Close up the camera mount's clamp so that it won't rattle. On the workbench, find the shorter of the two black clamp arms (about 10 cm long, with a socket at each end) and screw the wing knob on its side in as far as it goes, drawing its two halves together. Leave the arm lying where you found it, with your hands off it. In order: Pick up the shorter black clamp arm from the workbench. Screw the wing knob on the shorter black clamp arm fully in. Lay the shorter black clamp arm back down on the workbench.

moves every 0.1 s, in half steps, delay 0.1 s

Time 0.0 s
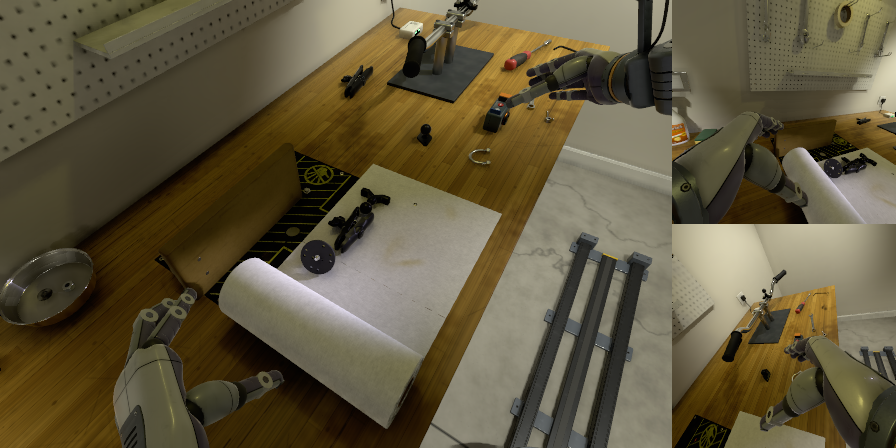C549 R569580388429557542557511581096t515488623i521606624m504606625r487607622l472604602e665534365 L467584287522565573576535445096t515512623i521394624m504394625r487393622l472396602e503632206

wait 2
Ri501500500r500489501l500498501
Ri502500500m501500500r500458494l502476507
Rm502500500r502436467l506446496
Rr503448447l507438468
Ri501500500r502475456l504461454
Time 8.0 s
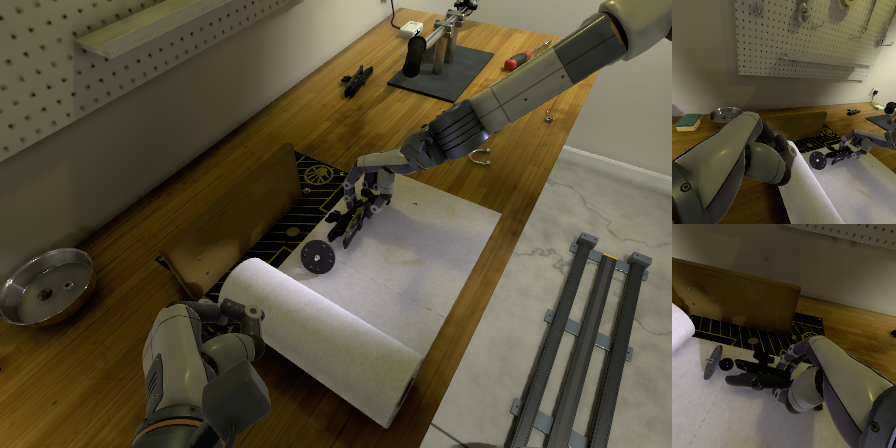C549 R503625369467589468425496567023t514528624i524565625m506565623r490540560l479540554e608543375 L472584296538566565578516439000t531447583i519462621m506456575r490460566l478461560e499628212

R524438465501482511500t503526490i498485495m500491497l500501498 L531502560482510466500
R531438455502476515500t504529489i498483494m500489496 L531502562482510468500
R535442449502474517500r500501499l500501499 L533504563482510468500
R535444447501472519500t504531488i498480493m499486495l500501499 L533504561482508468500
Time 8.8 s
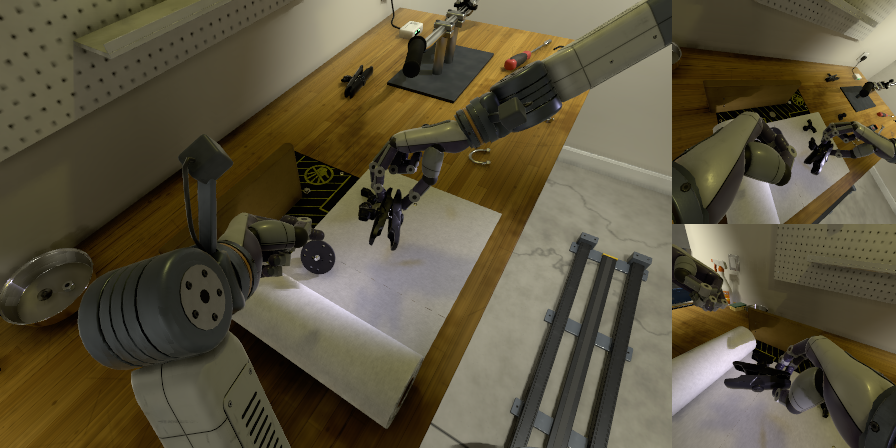C549 R515600350461583459411476538022t513528624i525564625m506565624r490542556l478542551e628535374 L487585321576552540562462431000t531447583i519462621m506456575r490460566l478461560e494612233

R535448447500472516500 L530504558482508468500e488450528
R524464465499480512500 L522504541487506478500e495466519
R510484486
hold
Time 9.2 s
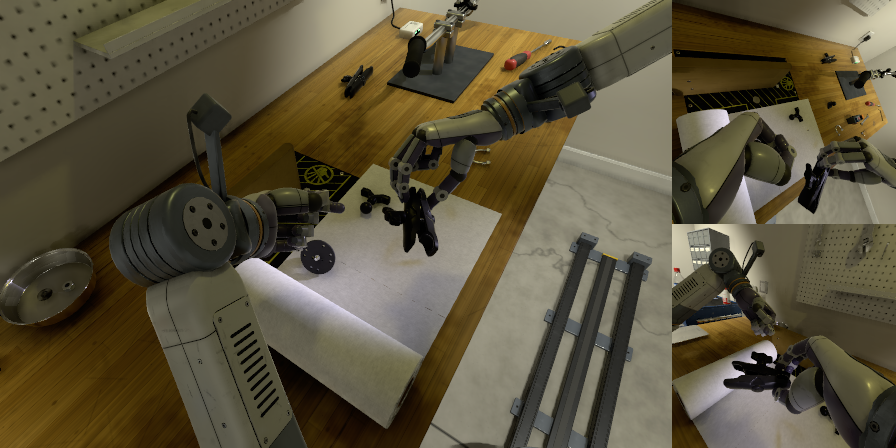C549 R521591341460579453409467523022t513528624i525564625m507565625r490543556l478542551e636529371 L493586330586540530549444434000t531447583i519462621m506456575r490460566l478461560e492603239

hold
R498500499500500500500
R500500500
hold
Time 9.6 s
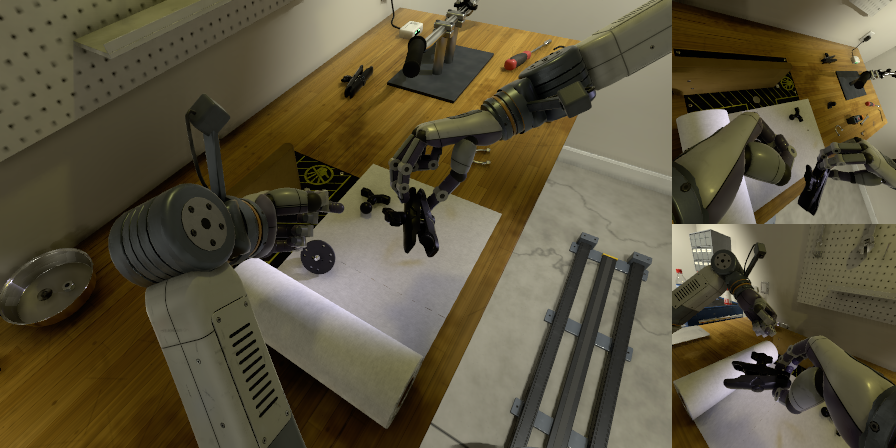C549 R521591340460579453409467523022t513528624i525564625m507565625r490543556l478542551e636529371 L492586330586541530550444434000t531447583i519462621m506456575r490460566l478461560e492603239

L510500503501496502500
Rt507533486m499487494 L532500505502490509500
L554498509502486515500
L564496509503484518500
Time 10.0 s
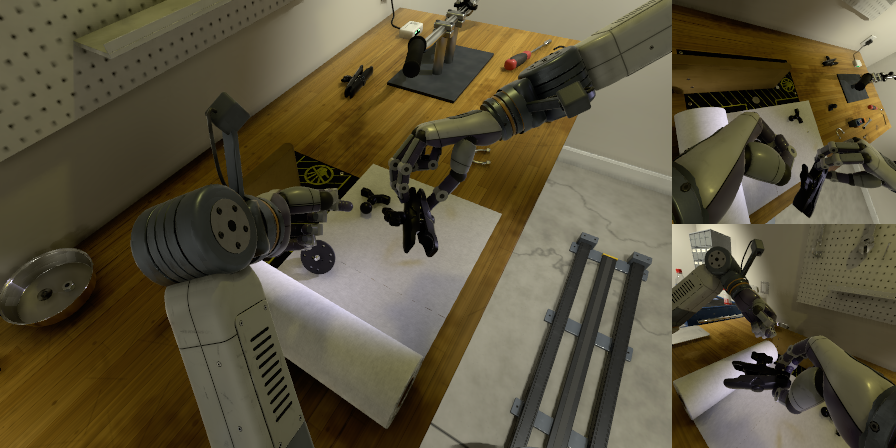C549 R520591340460579453408467523022t514528624i525564625m507565624r490543556l478542551e636529371 L496586331583544535555447436000t531447583i519462621m506456575r490460566l478461560e492604238

L560498508505486514500
L547502503504492507500
L530506496501498502500
L524506490
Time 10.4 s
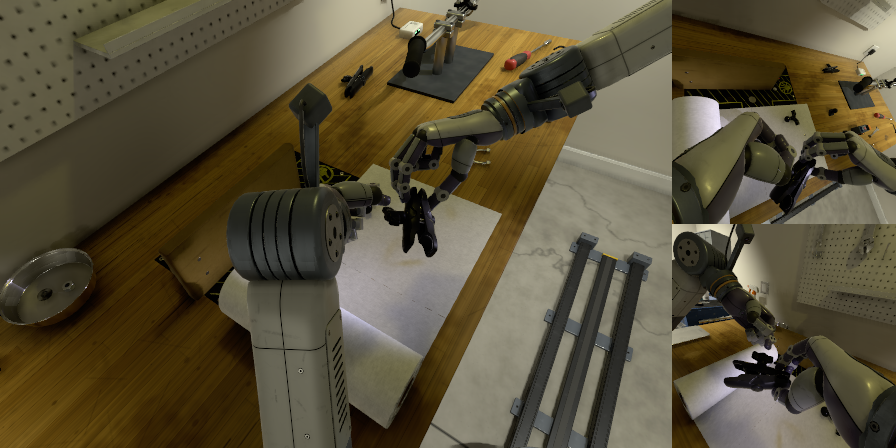C549 R521591340460579453409467523022t514528624i525564625m507564624r490543556l478542551e636529371 L507586333576550543565453439000t531447583i519462621m506456575r490460566l478461560e494609237

L516506486
L510508478
L503512476
L495518480
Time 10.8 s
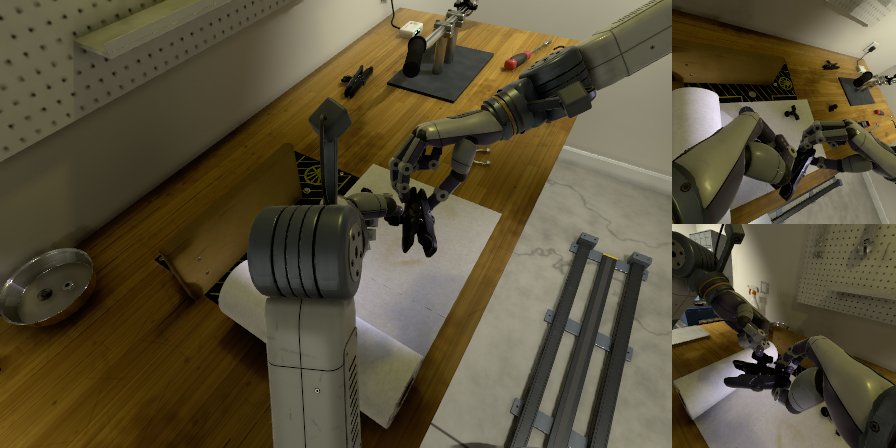C549 R521591340460579453409467523022t515528624i525564625m507564624r490543556l478542551e636529371 L510588329576550542565453440000t531447583i519462621m506456575r490460566l478461560e494611235

L493524488
L490528497i498488505
Rt507533487i496481493m499488496 L492528508i498487505
L491522516i497486505
